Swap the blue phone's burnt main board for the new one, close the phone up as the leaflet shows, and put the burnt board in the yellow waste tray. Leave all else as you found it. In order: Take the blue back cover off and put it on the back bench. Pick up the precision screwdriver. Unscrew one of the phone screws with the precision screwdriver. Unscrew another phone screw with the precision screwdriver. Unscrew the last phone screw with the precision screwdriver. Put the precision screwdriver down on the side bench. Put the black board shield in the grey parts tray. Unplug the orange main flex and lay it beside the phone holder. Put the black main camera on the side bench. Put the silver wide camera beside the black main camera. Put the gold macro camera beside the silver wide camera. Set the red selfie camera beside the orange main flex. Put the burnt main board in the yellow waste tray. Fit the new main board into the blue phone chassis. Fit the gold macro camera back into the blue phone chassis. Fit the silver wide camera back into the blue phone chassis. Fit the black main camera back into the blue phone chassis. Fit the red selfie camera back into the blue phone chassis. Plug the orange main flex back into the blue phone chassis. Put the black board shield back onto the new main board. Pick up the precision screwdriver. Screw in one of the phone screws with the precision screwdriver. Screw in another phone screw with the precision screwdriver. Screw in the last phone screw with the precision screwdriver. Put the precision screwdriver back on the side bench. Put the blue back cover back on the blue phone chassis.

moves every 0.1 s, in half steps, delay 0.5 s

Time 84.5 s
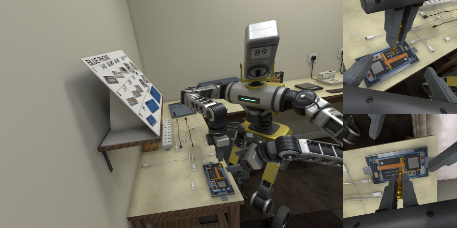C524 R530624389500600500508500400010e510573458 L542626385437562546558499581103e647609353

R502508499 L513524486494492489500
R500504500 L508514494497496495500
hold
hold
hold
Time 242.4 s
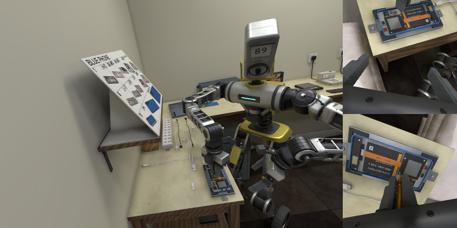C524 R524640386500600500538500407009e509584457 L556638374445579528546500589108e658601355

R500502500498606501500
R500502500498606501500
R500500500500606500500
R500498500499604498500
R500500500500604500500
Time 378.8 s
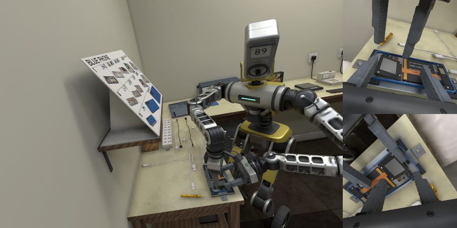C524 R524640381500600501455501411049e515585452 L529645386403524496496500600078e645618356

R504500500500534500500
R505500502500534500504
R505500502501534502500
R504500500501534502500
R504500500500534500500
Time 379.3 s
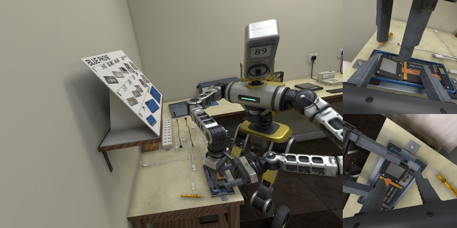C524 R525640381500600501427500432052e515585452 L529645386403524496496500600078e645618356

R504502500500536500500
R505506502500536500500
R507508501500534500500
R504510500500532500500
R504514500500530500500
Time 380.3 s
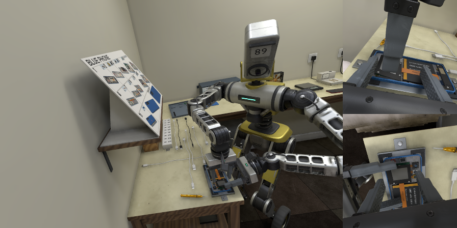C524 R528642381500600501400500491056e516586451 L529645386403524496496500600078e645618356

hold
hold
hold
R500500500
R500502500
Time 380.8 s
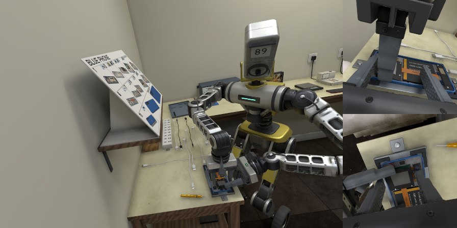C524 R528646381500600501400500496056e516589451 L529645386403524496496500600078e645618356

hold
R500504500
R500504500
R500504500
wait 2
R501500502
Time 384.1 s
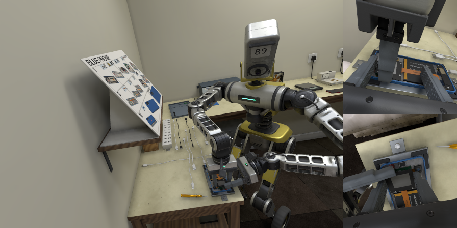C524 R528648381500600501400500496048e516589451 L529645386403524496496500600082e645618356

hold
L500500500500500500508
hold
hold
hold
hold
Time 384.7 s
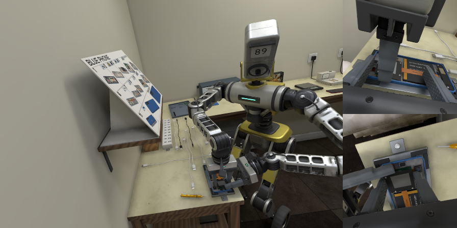C524 R528648381500600501400500496048e516589451 L529645386403524496496500600088e645618356

hold
hold
R501498502
hold
R501496502
hold
R500496500
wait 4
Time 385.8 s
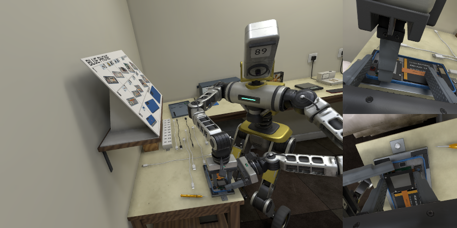C524 R528647381500600501400500496048e516589451 L529645386403524496496500600096e645618356

hold
R500500500500500500494 L501500502
L500500504
L500502504
hold
L500502500
L500502500
L500502500
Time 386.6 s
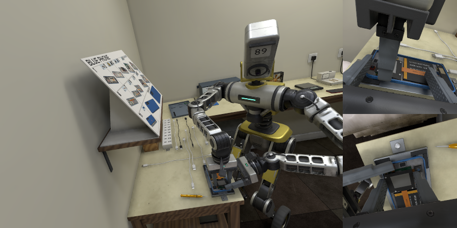C524 R528647381500600501400500496048e516589451 L529645386403524496496500600096e645618356

L500502500
L500504500
hold
L500504500
L500504500
R500500500 L500500500500500500500
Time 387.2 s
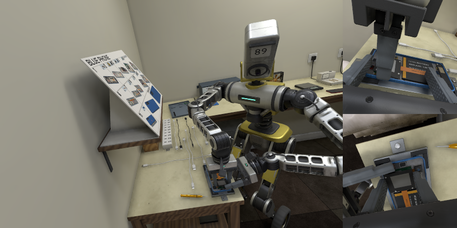C524 R528647381500600501400500496048e516589451 L529645386403524496496500600096e645618357

hold
hold
hold
hold
hold
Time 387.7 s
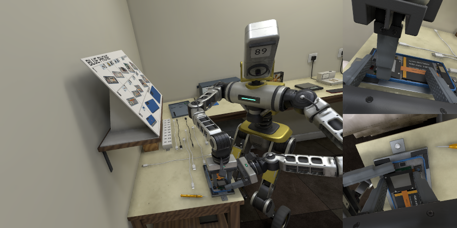C524 R528647381500600501400500496048e516589451 L529646386403524496496501600096e645619357

L502500499502500499500
L501500497
hold
L500500496
L501500493
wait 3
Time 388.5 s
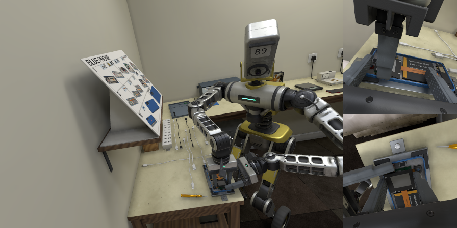C524 R528647380500600501400500496048e516589451 L529646386403524496496500600096e645618357

hold
L499502498
hold
R500500500500500500500 L500500500500500500500
L499500498
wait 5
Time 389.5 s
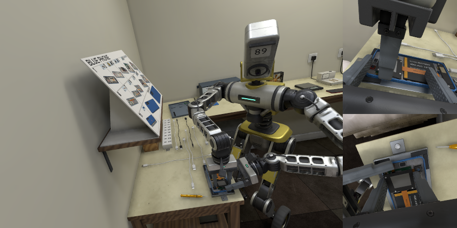C524 R528647380500600501400500496048e516589451 L529646386403524496496500600096e646618357

hold
R500498500
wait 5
R500498500
hold
hold
hold
R499498498
R499496498
hold
R501496497
hold
hold
hold
hold
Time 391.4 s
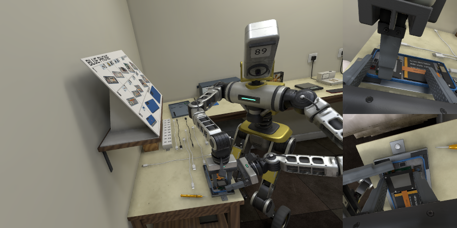C524 R528647380500600501400500496048e516589451 L529646385403524496496499600096e646618357

hold
hold
hold
R500496500 L502496499
R498492501 L504488500499500498500
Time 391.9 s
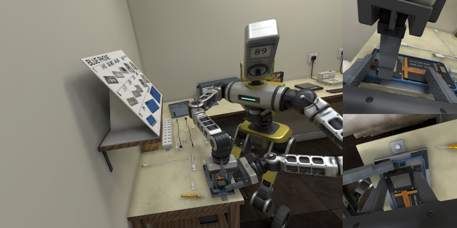C524 R528647380500600501400500496048e516589451 L529646385403524496496499600096e646618357

R499484503504500500500 L518478500500500491500
R498476505507500501500 L537476501500500482500
R498472508510500502500 L553476501500500475500
R498472513512500501500 L560480502500500470506
R496474514512500501500 L551488498499504469500
R491476516509500500500 L536494492499506469500
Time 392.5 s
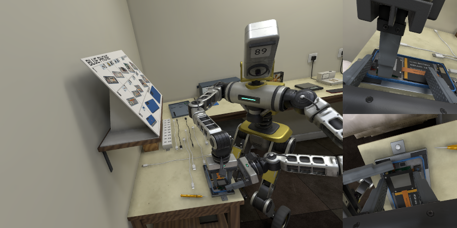C524 R528645380500600502400500496048e517588450 L530644385403526496496500600096e647615355

R486480521509500500500 L527494488499508469500
R484482525507500501500 L525496487499508469503
R483482527507500501500 L519498485502506470500
R478482532506500499500 L511500487502506470503
R477484533506500499500 L505500488499508469500
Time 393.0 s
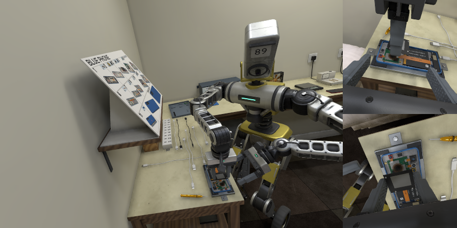C524 R527638383499599511400500496048e519584449 L543639385413549497498501600102e654598353

R478486532507500501500 L502500490496508468500
R481488533 L499500489497506470500
R480490535 L497500490497506470500
R479490536e469486535 L492500493497506470500e446478492
R480492535e473478535 L489502492498504474500
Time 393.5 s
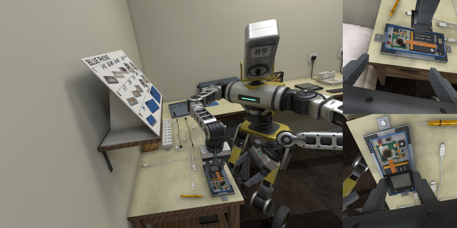C524 R522633391500598517400500496048e513581453 L549638381431572503505500600108e652591351

R485494531 L489502492498504479500
R490496524 L491500496499504485500
R495496512
R497498504 L500500500499500498500
R500500500
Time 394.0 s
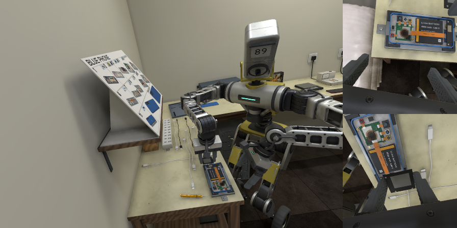C524 R516629401499598520400500496048e506577462 L547638378457590505511500599108e638586349

hold
hold
hold
R493500524
R484500551
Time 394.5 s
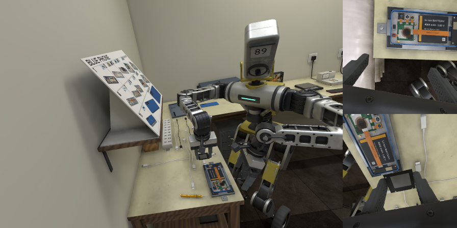C524 R514629404499598520400500496048e503577465 L546638378463593505513500599108e633585348

R478502573502500499500
R475504586
R475504593
R476502595502500499500
R476500595504498498500
R476500595
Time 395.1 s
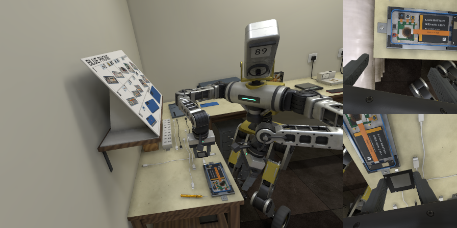C524 R512629412499598520400500496048e497577474 L546638378463593505513500599108e633585348

R477500596
R477498598503500501500
R477498596e503498596
R475498593502498499500
R475498593
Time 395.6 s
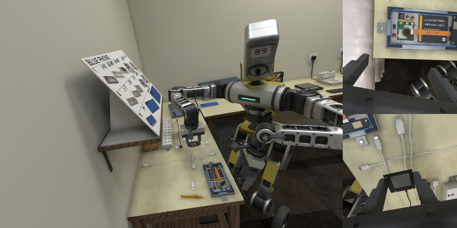C524 R504630438499598521400500495048e489578499 L546638378463593505513500599108e633585348

R475500593
R476500595
R477500596
R477500596502498499500
R477498594
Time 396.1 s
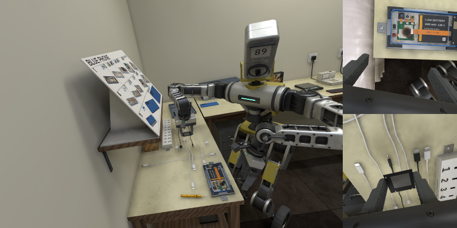C524 R497629467499598522400501494048e490579527 L546638378463593505513500599108e633585348

R478498595
R481498596501498502500
R487498595
R493498594
R493500594
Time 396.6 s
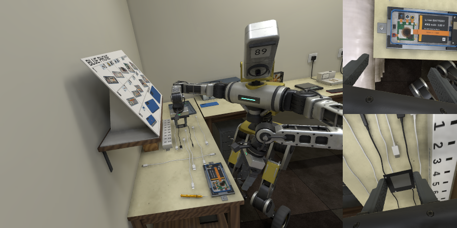C524 R491629491500598522400501493048e501583552 L546638378463593505513500599108e633585348

R494502596
R497500597502498499500
R500498598e574498537
R500500598e577480534
R499502596e575464526 Le501496502
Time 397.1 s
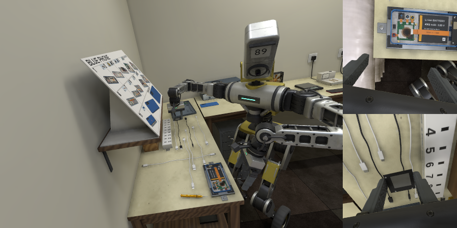C524 R487629517499598522400500492048e520588571 L546638378463593505513500599108e633585348

R500502598500498500500e574452520
R503500598e567450512
R504500597
R504502597501498502500
R509502597
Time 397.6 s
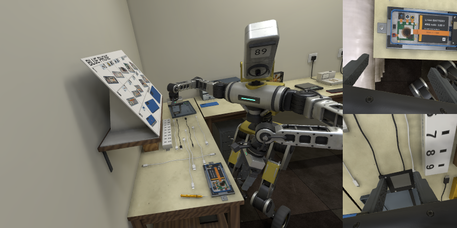C524 R486629545499597523400501491048e541585581 L546638378463593505513500599108e633585348

R512502595
R514504594
R517504595e530504500
R520504593500498500500 Le500494500
R522504592e521506500
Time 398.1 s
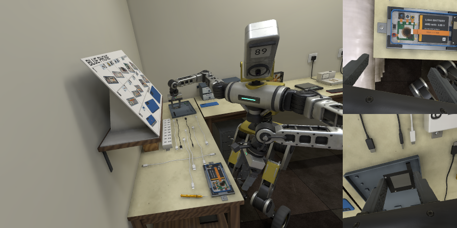C524 R486630572498597522401501490048e557578583 L546638378463593505513500599108e633585348

R520508589
R517508579
R516504564503498501500
R512502548
R507500526
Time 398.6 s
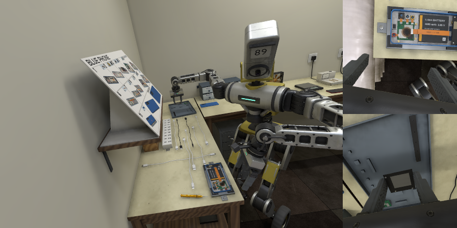C524 R491630599498598522401501489048e565578583 L546638378463593505513500599108e633584348

hold
hold
hold
R499526514
R498554526e490526503
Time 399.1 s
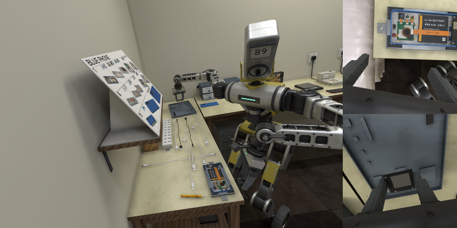C524 R495632617498597523401500488048e565579583 L546638378463593505513500599108e633585348

R499566528
R498562522500500500500
R499546514
R499532507
R500518504
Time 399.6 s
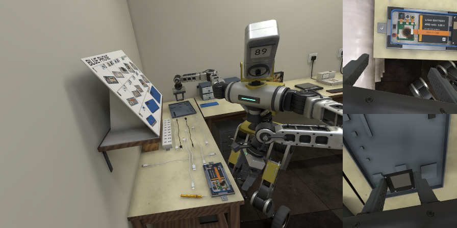C524 R495638620498597523401501488048e564581584 L546638378463593505513500599108e633584348

R501508502
hold
R500500500
hold
hold
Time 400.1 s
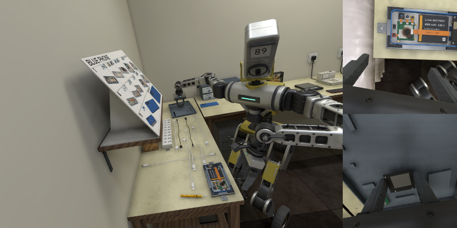C524 R495649624498597523401501488048e562585584 L546638378463593505513500599108e633584348

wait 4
R499502503
hold
R500502500
hold
hold
hold
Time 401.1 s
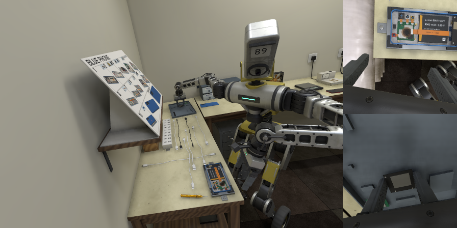C524 R495650624498597523401501488048e562585584 L546638378463593505513500599108e633584348

R499502503
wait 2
R500502500
hold
R500500500
hold
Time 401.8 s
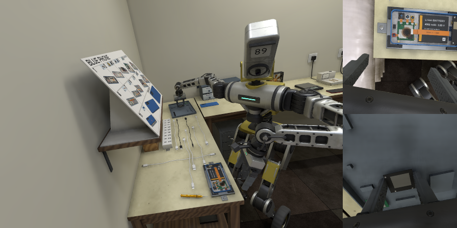C524 R495650625498597523401501488048e561586584 L546638378463593505513500599108e633584348

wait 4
R500500500500500500509
hold
R500500500500500500514
R500500500500500500503
hold
hold
R500500500500500500507
hold
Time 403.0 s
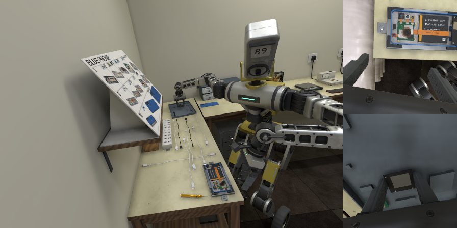C524 R494651625498597523401501488061e561586584 L546638378463593505513500599108e633584348

R500500500500500500504
hold
hold
hold
R502494499
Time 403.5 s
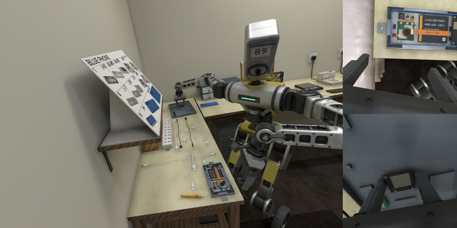C524 R494651625498597523401501488058e561586584 L546638378463593505513500599108e633584348

R501486497500500500503
R502474492495500498500
R508464485488502499500
R519454467484502500500
R527450452483502498503
R527452449486502499500
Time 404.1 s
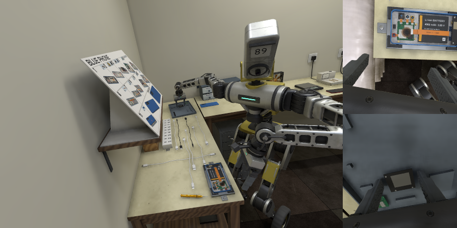C524 R495648624498597522401501488065e562585584 L546638378463593505513500599108e633584348

R522460456488502499500e532492496
R514476475493500499500
hold
hold
hold
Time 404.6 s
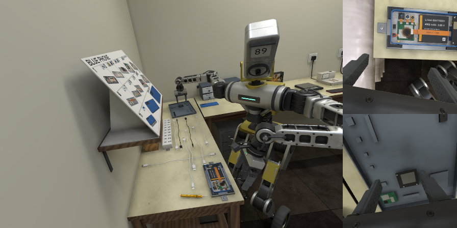C524 R500637615499599510401500489068e568580583 L546638378463593505513500599108e633584348

R490498478497500499500
R479496452493502499500
R471494432491502500500
R469492417490502498500e485504501
R468492410490502498500
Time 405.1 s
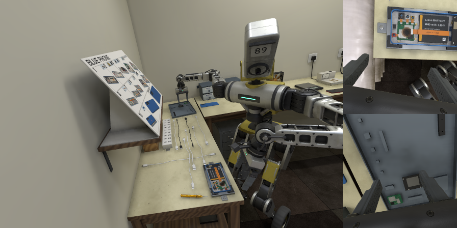C524 R502634611499600507401500489068e570580583 L546638378463593505513500599108e633584348

R467492409488502499500
R473494408488502499500
R479496405488502499500e478508501
R485498404488502499500
R487500403487502500500
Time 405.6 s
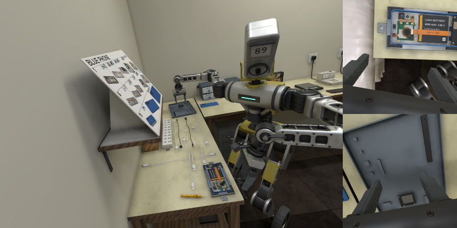C524 R494632592500600499400500491068e566580584 L546638378463593505513500599108e633584348

R490498405487502500500
R491498407488502499500
R494498408488502499500e472512499
R498498406486500499500
R499500405486500499500
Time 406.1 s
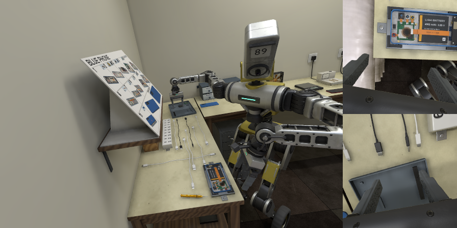C524 R489631565501599488400500493068e560581584 L546638378463593505513500599108e633584348

R500500402488502499500
R502500402488502499500
R504500401487502500500e460510492
R505502402487500500500
R503500403487500500500
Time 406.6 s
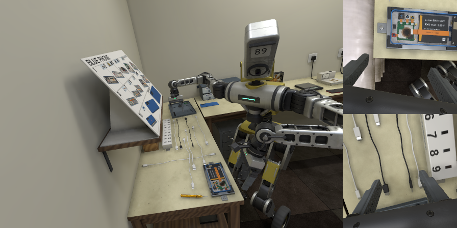C524 R488631536501597476400500495068e552583583 L546638378463593505513500599108e633584348

R504498405487502500500
R505498407487502500500
R510500408486500499500
R515502408486500499500
R519502408484500500500
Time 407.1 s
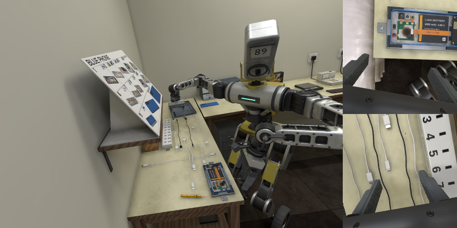C524 R489631512502594466400500496068e540584580 L546638378463593505513500599108e633585348

R521500407485500501500
R524500408485500501500
R523502406484500500500
R524504408484500500500
R526508409484500500500
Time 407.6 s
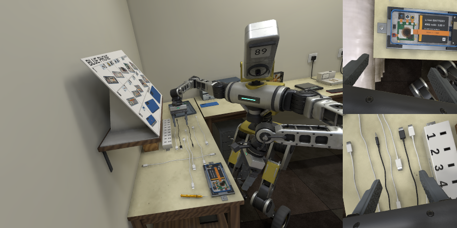C524 R493631486502589454400501497068e526585574 L546638378463593505513500599108e633585348

R531508409484500500500
R531504409485500501500e444508441
R531506409485500501500
R529508410484500500500
R529510410486500499500e453518425
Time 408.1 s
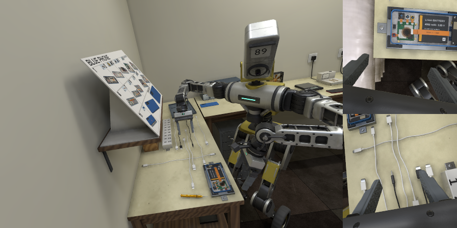C524 R500632460502581442400500497068e510587563 L546638378463593505513500599108e633585348

R529508410487500500500
R535508404485500501500
R539512400485502501500
R540512401487502500500
R539512407487500500500e490538405
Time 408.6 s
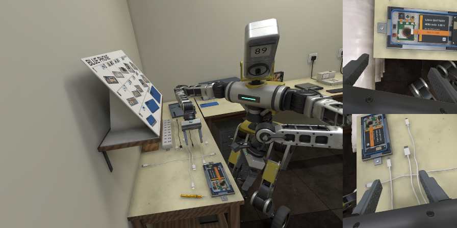C524 R509634434503572431400501496068e496591543 L546638378463593505513500599108e633584348

R529514419487500500500
R520516435487502500500
R510522454
R503524471
R500522484
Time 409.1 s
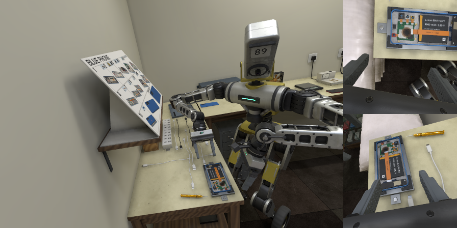C524 R521637407504562422400501496068e489601516 L546638378463593505513500599108e633584348

R500518491
R500510496
hold
hold
hold
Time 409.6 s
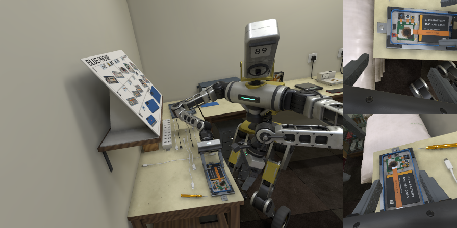C524 R524643395503557418400500497068e491609506 L546638378463593505513500599108e633584348

hold
R501502502
R503504501
R503506501
R503506501
R503504501
R503504501
hold
